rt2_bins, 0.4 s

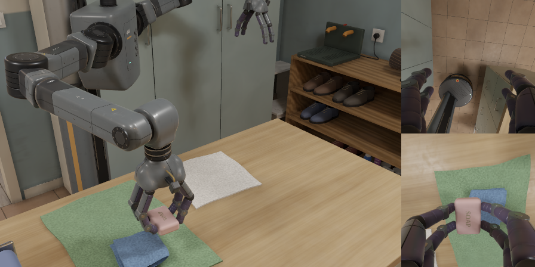R 413 -760 104, 1 0 -100, -78 -62 -1, 48, tips 22 -33 176, 22 34 176, -22 34 175, -22 -34 176. L 586 391 258, 0 0 -100, 76 -65 0, 151, tips 22 88 176, 22 -88 176, -22 -88 176, -22 88 176. Camera 627 -1550 759, -13 88 -46, 99 14 -1

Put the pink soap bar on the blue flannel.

0 88 111 108 128 129 133 199 128 128 128 128 128 128 128 128 128 128 128 128 128 128 128 128 128 128 0 128 128 128 128 128 128 128 128 128 128 128 128
